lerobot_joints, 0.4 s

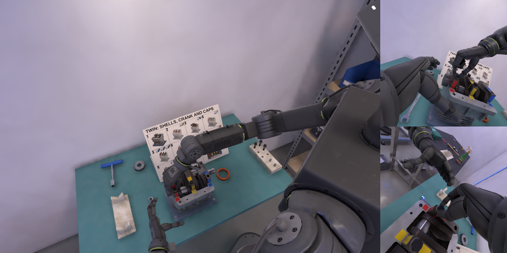R joints 43 6 -68 77 50 -55 -14, 464 131 227, 0 0 -100, 29 96 0, 2, tips 11 30 104, 14 51 105, 5 38 58, -8 35 52, -18 34 47. L joints 37 62 -97 89 56 42 66, 417 206 226, 13 -92 -36, -98 -7 -20, 81, tips 12 25 95, 18 -104 95, 3 -104 96, -10 -104 93, -24 -101 75. Torso joints 938. Base. Camera 138 363 976, 48 -50 -72, -75 -66 -4
{"right_j1.pos": 43.4, "right_j2.pos": 5.7, "right_j3.pos": -68.5, "right_j4.pos": 77.0, "right_j5.pos": 50.4, "right_j6.pos": -54.8, "right_j7.pos": -14.2, "right_grip.pos": 3, "right_thumb_x.pos": 11.4, "right_thumb_y.pos": 29.7, "right_thumb_z.pos": 104.4, "right_index_x.pos": 14.1, "right_index_y.pos": 51.1, "right_index_z.pos": 104.8, "right_middle_x.pos": 5.4, "right_middle_y.pos": 37.8, "right_middle_z.pos": 58.3, "right_ring_x.pos": -8.4, "right_ring_y.pos": 35.0, "right_ring_z.pos": 52.0, "right_little_x.pos": -18.2, "right_little_y.pos": 34.2, "right_little_z.pos": 47.1, "left_j1.pos": 36.5, "left_j2.pos": 62.5, "left_j3.pos": -97.4, "left_j4.pos": 89.3, "left_j5.pos": 56.2, "left_j6.pos": 42.4, "left_j7.pos": 66.4, "left_grip.pos": 100, "left_thumb_x.pos": 12.4, "left_thumb_y.pos": 25.1, "left_thumb_z.pos": 95.0, "left_index_x.pos": 17.6, "left_index_y.pos": -103.5, "left_index_z.pos": 95.3, "left_middle_x.pos": 3.4, "left_middle_y.pos": -103.9, "left_middle_z.pos": 96.2, "left_ring_x.pos": -10.4, "left_ring_y.pos": -104.5, "left_ring_z.pos": 92.8, "left_little_x.pos": -24.4, "left_little_y.pos": -100.7, "left_little_z.pos": 75.2, "t1.pos": 937.5, "forward.pos": 0.0, "left.pos": 0.0, "turn_left.pos": 0.0}

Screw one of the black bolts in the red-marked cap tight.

{"right_j1.pos": 43.4, "right_j2.pos": 5.7, "right_j3.pos": -68.5, "right_j4.pos": 77.0, "right_j5.pos": 50.3, "right_j6.pos": -54.9, "right_j7.pos": -14.1, "right_grip.pos": 10, "right_thumb_x.pos": 14.3, "right_thumb_y.pos": 25.6, "right_thumb_z.pos": 104.2, "right_index_x.pos": 12.5, "right_index_y.pos": 55.2, "right_index_z.pos": 104.8, "right_middle_x.pos": 5.4, "right_middle_y.pos": 37.7, "right_middle_z.pos": 57.4, "right_ring_x.pos": -8.4, "right_ring_y.pos": 35.0, "right_ring_z.pos": 51.2, "right_little_x.pos": -18.0, "right_little_y.pos": 34.2, "right_little_z.pos": 47.2, "left_j1.pos": 36.5, "left_j2.pos": 62.5, "left_j3.pos": -97.4, "left_j4.pos": 89.2, "left_j5.pos": 56.2, "left_j6.pos": 42.5, "left_j7.pos": 66.5, "left_grip.pos": 100, "left_thumb_x.pos": 12.9, "left_thumb_y.pos": 25.8, "left_thumb_z.pos": 94.0, "left_index_x.pos": 17.5, "left_index_y.pos": -103.8, "left_index_z.pos": 94.8, "left_middle_x.pos": 3.5, "left_middle_y.pos": -104.7, "left_middle_z.pos": 96.4, "left_ring_x.pos": -10.4, "left_ring_y.pos": -104.5, "left_ring_z.pos": 92.8, "left_little_x.pos": -24.3, "left_little_y.pos": -100.3, "left_little_z.pos": 75.8, "t1.pos": 937.5, "forward.pos": 0.0, "left.pos": 0.0, "turn_left.pos": 0.0}
